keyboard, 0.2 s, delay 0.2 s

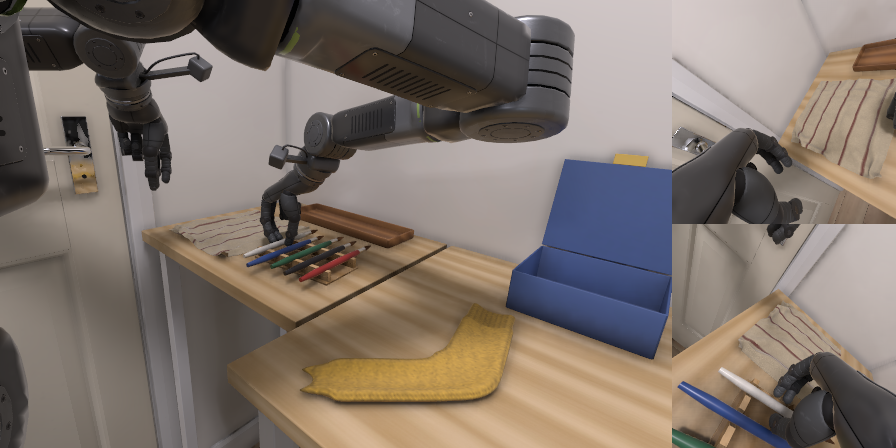R -96 243 672, 0 100 0, -78 0 62, 19, tips 15 30 124, 24 64 125, 6 64 125, -9 41 66, -21 39 60. L -296 124 620, 0 100 0, 26 0 -97, 38, tips 15 -20 125, 24 -73 126, 6 -73 125, -10 -41 66, -22 -39 59. Base. Camera 273, 1 30 95, 100 -3 0

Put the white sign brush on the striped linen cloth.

R> x1 thumb 0 1 0 index 0 -1 0 L> x1
